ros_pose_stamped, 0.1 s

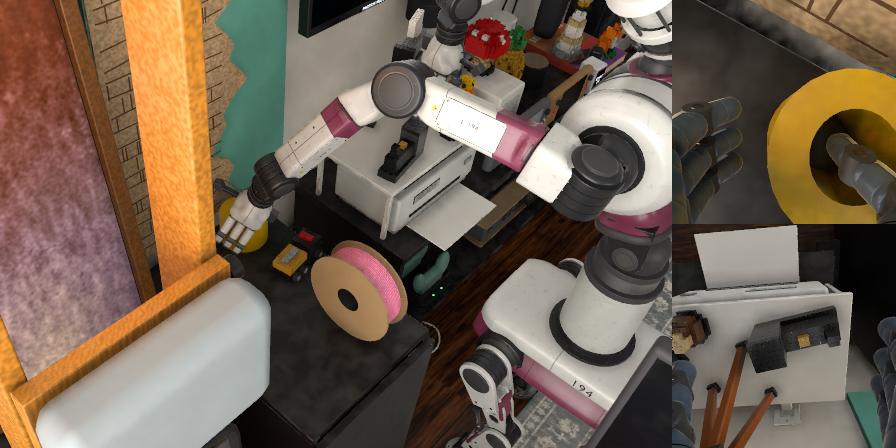R 527 61 325, 0 0 -100, 0 100 0, 126, tips 0 -75 145, 23 74 147, 0 74 147, -23 74 147. L 725 471 57, 41 11 -90, 39 -92 7, 62, tips 0 41 145, 23 -39 147, 0 -39 147, -23 -39 147. Camera -121 1204 1206, 43 -56 -71, -74 -67 8
right_pose: {position: {x: 0.5275, y: 0.0613, z: 0.3246}, orientation: {x: 0.000, y: 1.000, z: 0.000, w: 0.000}}
right_gripper: {position: 0.1261}
right_thumb: {thumb_x: 0.0000, thumb_y: -0.0753, thumb_z: 0.1451}
right_index: {index_x: 0.0230, index_y: 0.0736, index_z: 0.1467}
right_middle: {middle_x: 0.0000, middle_y: 0.0736, middle_z: 0.1467}
right_ring: {ring_x: -0.0230, ring_y: 0.0736, ring_z: 0.1467}
left_pose: {position: {x: 0.7249, y: 0.4709, z: 0.0574}, orientation: {x: -0.954, y: -0.202, z: -0.219, w: 0.011}}
left_gripper: {position: 0.0616}
left_thumb: {thumb_x: 0.0000, thumb_y: 0.0408, thumb_z: 0.1446}
left_index: {index_x: 0.0230, index_y: -0.0386, index_z: 0.1465}
left_middle: {middle_x: 0.0000, middle_y: -0.0385, middle_z: 0.1466}
left_ring: {ring_x: -0.0230, ring_y: -0.0385, ring_z: 0.1466}

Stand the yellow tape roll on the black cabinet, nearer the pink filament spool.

right_pose: {position: {x: 0.5274, y: 0.0610, z: 0.3246}, orientation: {x: 0.000, y: 1.000, z: 0.000, w: 0.000}}
left_pose: {position: {x: 0.7250, y: 0.4702, z: 0.0533}, orientation: {x: -0.954, y: -0.202, z: -0.220, w: 0.011}}
left_gripper: {position: 0.0529}
left_thumb: {thumb_x: 0.0000, thumb_y: 0.0358, thumb_z: 0.1446}
left_index: {index_x: 0.0230, index_y: -0.0336, index_z: 0.1465}
left_middle: {middle_x: 0.0000, middle_y: -0.0336, middle_z: 0.1466}
left_ring: {ring_x: -0.0230, ring_y: -0.0335, ring_z: 0.1466}
